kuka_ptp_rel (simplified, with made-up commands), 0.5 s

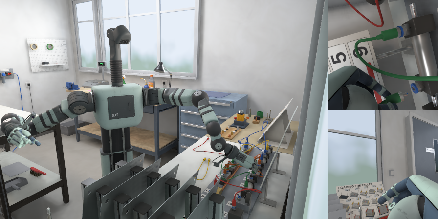R joints 148 125 59 121 39 -10 -54, 446 -388 319, 56 72 -41, 81 -38 46, 17, tips 12 19 105, 13 60 105, 5 37 62, -8 34 55. L joints 98 38 51 66 54 42 -69, 616 485 104, -9 77 -63, -99 -15 -3, 3, tips 12 -29 105, 13 -51 106, 5 -37 55, -8 -34 49. Torso joints 789. Base. Camera 1324 -254 632, -89 38 -25, 39 92 -1

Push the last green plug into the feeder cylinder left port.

R: PTP_REL {A1 -0.03, A2 0.06, A3 0.07, A4 0.01, A5 0.04, A6 -0.05, A7 -0.02}
R: GRIP(16.7)
L: PTP_REL {A1 -0.01, A2 -0.42, A3 0.44, A4 1.02, A5 1.56, A6 0.73, A7 1.58}
L: GRIP(0.0)
L: SET_middle({middle_x 0.0, middle_y -0.1, middle_z -1.6})
L: SET_ring({ring_x 0.0, ring_y -1.0, ring_z -0.7})
